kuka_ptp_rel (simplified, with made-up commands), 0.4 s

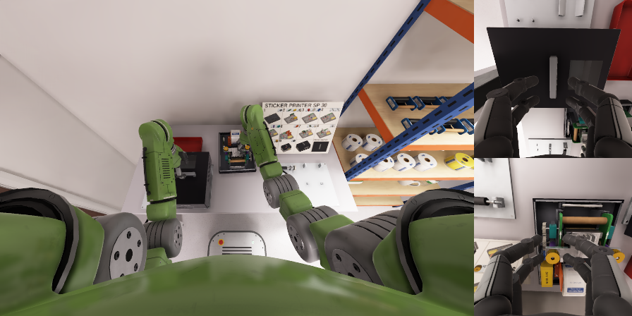R joints -16 18 23 65 131 134 51, 558 -56 117, 1 1 -100, -10 100 0, 32, tips 18 -24 146, 18 24 146, -18 24 147, -18 -24 147. L joints 10 -37 81 69 120 148 -69, 413 254 183, 0 0 -100, 100 0 0, 46, tips 18 31 147, 18 -31 146, -18 -31 147, -18 31 146. Torso joints 846. Base. Head 0 60. Camera 100 1 826, 50 0 -87, 0 -100 0

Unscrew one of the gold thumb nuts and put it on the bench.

R: PTP_REL {A1 -0.11, A2 0.72, A3 -0.60, A4 -0.99, A5 -0.14, A6 -0.35, A7 0.23}
R: GRIP(31.8)
L: GRIP(46.5)
